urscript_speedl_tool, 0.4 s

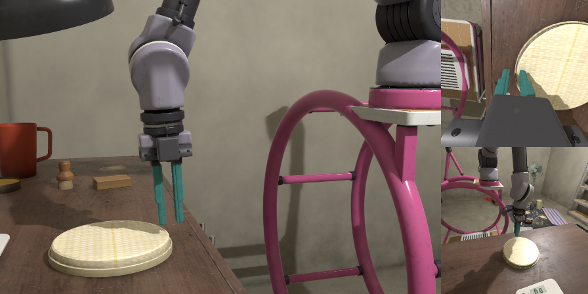R -82 220 721, 6 100 2, -96 6 -26, 16. Camera 275, 0 15 99, 100 0 0

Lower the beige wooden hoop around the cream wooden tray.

speedl(in_tool([-0.016, -0.033, -0.098, -0.06, -0.01, 0.00]), a=5)
rq_move(101)
